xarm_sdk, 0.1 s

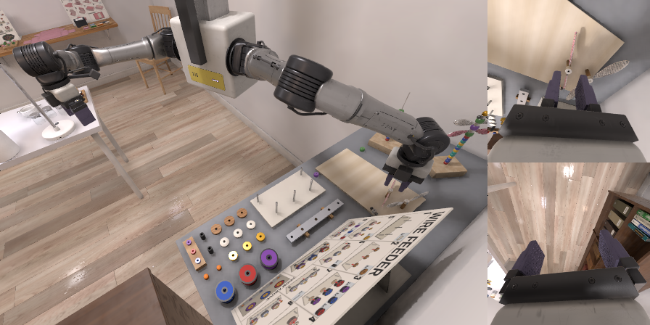R 559 -81 1087, 0 0 -100, 0 100 0, 94. L 124 786 886, 0 0 -100, 3 100 0, 28. Base. Camera 693 727 1450, -50 -48 -72, -61 79 -10
right.set_servo_cartesian([559.3, -81.2, 1087.2, 180.0, 0.0, -180.0])
right.set_gripper_position(850)
left.set_servo_cartesian([123.8, 786.0, 885.6, -179.9, 0.1, 178.3])
left.set_gripper_position(250)
base.move(0.0, 0.0, 0.0)

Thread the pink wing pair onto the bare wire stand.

right.set_servo_cartesian([559.2, -81.3, 1087.1, 180.0, 0.0, -180.0])
left.set_servo_cartesian([122.4, 785.8, 878.6, -179.9, 0.1, 178.4])
base.move(-0.1, 0.0, 0.0)
